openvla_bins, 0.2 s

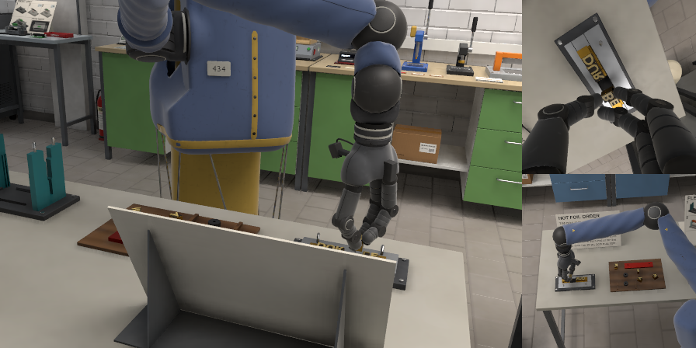R 181 108 905, 0 92 39, 78 -24 57, 4, tips 0 -22 176, 15 16 178, -15 -7 163. Base. Camera 1358, 4 -94 -35

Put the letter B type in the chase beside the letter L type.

125 134 130 122 131 120 0 128 128 128 128 128 128 128 128 128 128 128 128
